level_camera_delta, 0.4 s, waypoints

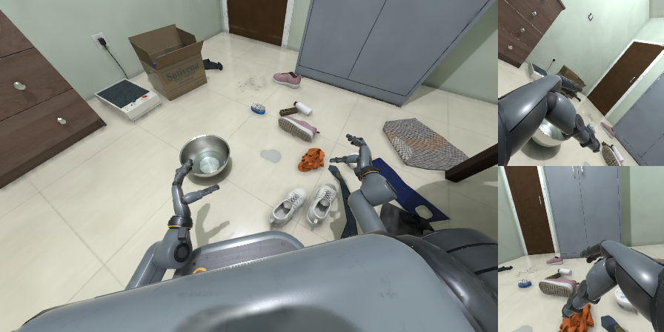R 380 527 435, -42 55 73, 62 -41 67, 96, tips 17 -13 122, 29 106 123, 6 107 125, -18 107 121. L -150 457 268, 61 9 79, 76 23 -61, 96, tips 17 13 122, 29 -106 124, 6 -107 125, -18 -107 121. Camera 802, 0 83 56, 100 0 0

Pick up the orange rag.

R493586579467515463500t500500500
